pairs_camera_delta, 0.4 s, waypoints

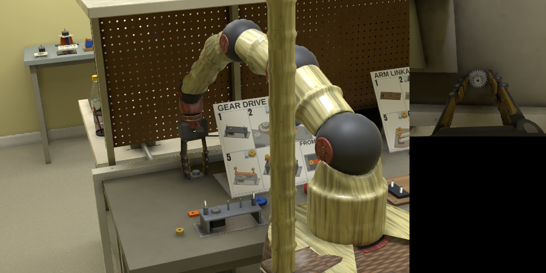R -30 114 1862, 6 94 34, -93 18 -31, 49. Base. Camera 783, -5 -93 -35

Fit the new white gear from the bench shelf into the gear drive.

position x=-20 y=-22 z=-33 rotation rx=+0.1 ry=+0.5 rz=+0.2 grip=-10 | base forward=+0 left=+0 turn_left=+0.0
